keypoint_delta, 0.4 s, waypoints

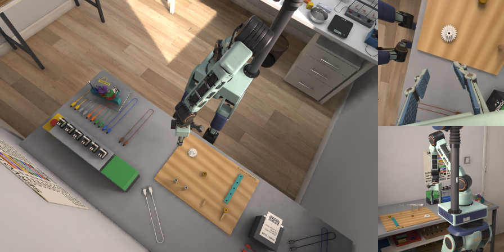R 73 1052 399, -1 100 0, -2 0 -100, 62. Base. Camera 1173, 10 91 40, 99 -11 0

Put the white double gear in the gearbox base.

R569538456503501499501500499 B500500500
